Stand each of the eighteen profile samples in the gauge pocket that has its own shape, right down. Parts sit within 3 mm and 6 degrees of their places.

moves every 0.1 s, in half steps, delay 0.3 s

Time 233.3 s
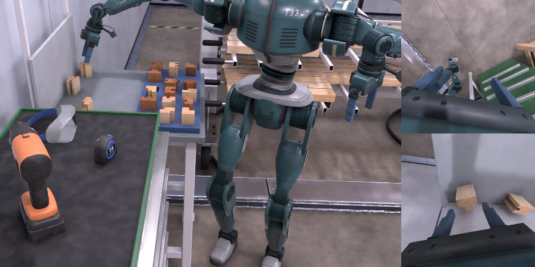C531 R380688707468594489536501407064e468608711 L622651536500600500430500429110e690608566

R500526500
R500522500
R500516500e502514499
R498508501
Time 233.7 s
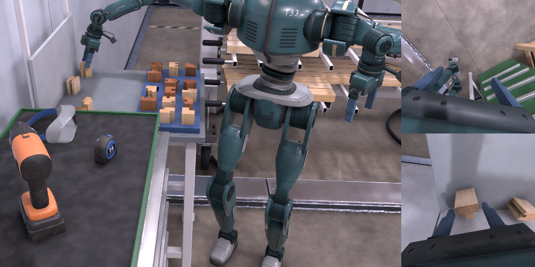C531 R380694707468594489536501407064e466611709 L622651536500600500430500429110e690608566

hold
R500500500
R501500497500500500495
R500500500
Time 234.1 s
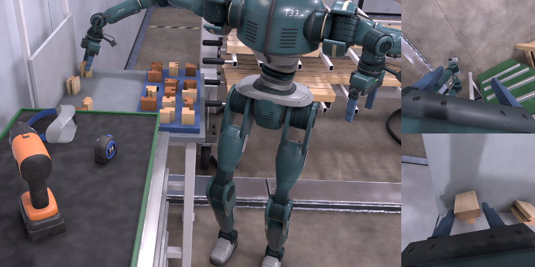C531 R380697707468594489535501406064e465614709 L622651536500600500430500429110e690609566

R501500502500500500495
R500500500
R500500500500500500495
hold
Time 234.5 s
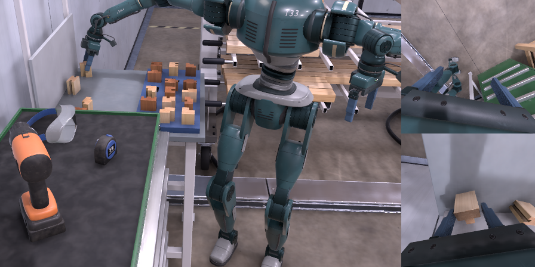C531 R380697707468594489535501406054e465614709 L622651536500600500430500429110e690608566

R500500500500500500495
hold
R500500500500500500495
hold
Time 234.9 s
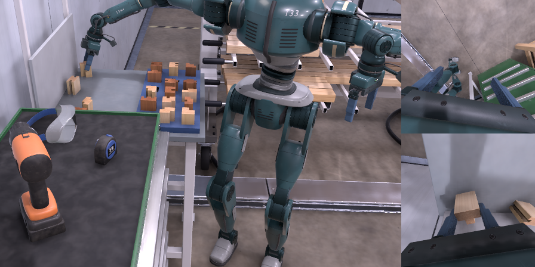C531 R380697707468594489535501407048e465614709 L622651536500600500430500429110e690608566

hold
R500480500
R500458500
R501446497500498500500
R505446491500494500500
R512462482500482500500
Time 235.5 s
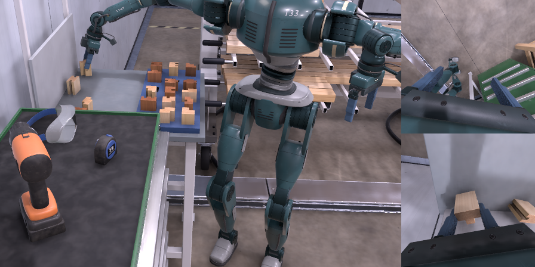C531 R380694707468594489535501407047e466612709 L622651536500600500430500429110e690608566

R518480475500470500500
R522490469500466500500
R523492467498466501500e514508513
R525494466500464500500e514510512
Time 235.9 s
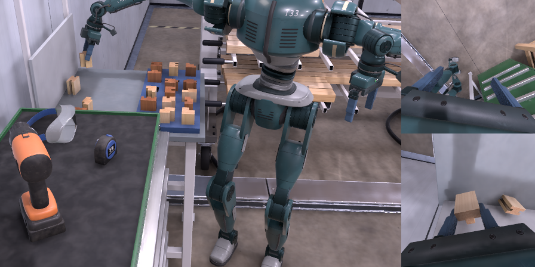C531 R382684705469594486545501410047e469607712 L622651536500600500430500429110e690608565

R523496467500464500500
R523496467499464498500
R523494467499464498500
R524496468500464500500
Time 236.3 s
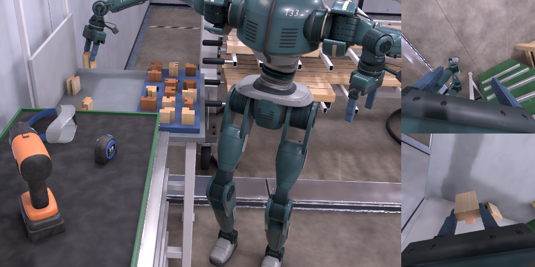C531 R387683697474594478567501426047e472607714 L622651536500600500430500429110e690608566

R524496468500464500500
R523496467500466500500
R524496464500466500500
R523496467500464500500e503506501
